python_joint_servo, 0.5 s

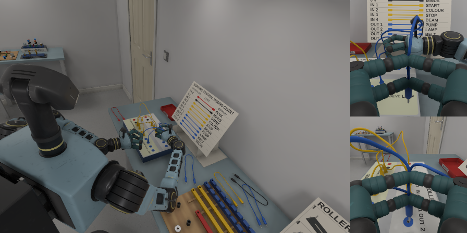R joints 27 13 -17 72 98 -43 11, 649 -59 135, 59 80 -7, 80 -59 0, 0, tips 19 -4 109, 19 6 110, -19 6 109, -19 -6 108. L joints 63 39 -102 123 142 53 12, 477 -40 179, 80 -60 -7, -60 -80 0, 0, tips 19 5 109, 19 -6 109, -19 -7 109, -19 7 109. Torso joints 693. Base. Camera -165 -434 862, 77 27 -58, 39 -92 9
right.servo_j([0.467, 0.224, -0.297, 1.250, 1.719, -0.745, 0.184])
right.gripper.move(0.000)
right.move_thumb(0.019, -0.004, 0.109)
right.move_index(0.019, 0.006, 0.110)
right.move_middle(-0.019, 0.006, 0.109)
right.move_ring(-0.019, -0.006, 0.108)
left.servo_j([1.100, 0.678, -1.780, 2.140, 2.479, 0.918, 0.201])
left.gripper.move(0.000)
left.move_thumb(0.019, 0.005, 0.109)
left.move_index(0.019, -0.006, 0.109)
left.move_middle(-0.019, -0.007, 0.109)
left.move_ring(-0.019, 0.007, 0.109)
torso.move(0.693)
base.move(0.000, 0.000, 0.000)

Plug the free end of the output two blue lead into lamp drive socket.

right.servo_j([0.486, 0.201, -0.309, 1.223, 1.702, -0.723, 0.185])
right.move_thumb(0.019, 0.004, 0.103)
right.move_index(0.019, -0.006, 0.099)
right.move_middle(-0.019, -0.004, 0.100)
right.move_ring(-0.019, 0.004, 0.100)
left.servo_j([1.100, 0.680, -1.780, 2.140, 2.477, 0.916, 0.202])
left.move_thumb(0.019, -0.002, 0.104)
left.move_index(0.019, 0.005, 0.101)
left.move_middle(-0.019, 0.003, 0.101)
left.move_ring(-0.019, -0.003, 0.102)
